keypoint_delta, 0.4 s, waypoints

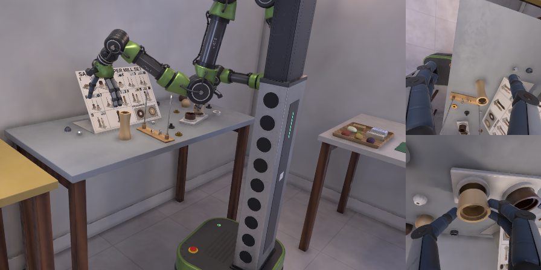R 27 533 1916, -41 91 9, -20 0 -98, 50, tips 0 -34 145, 12 33 147, -12 32 146. L -353 376 1325, 0 100 0, -85 0 52, 126, tips 0 75 145, 12 -74 147, -12 -74 147. Base. Camera 605, 3 35 94, 100 -9 0

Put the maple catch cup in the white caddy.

R500502500497500484504500514t500516496i500485497m500487497 L500500500 B500500500
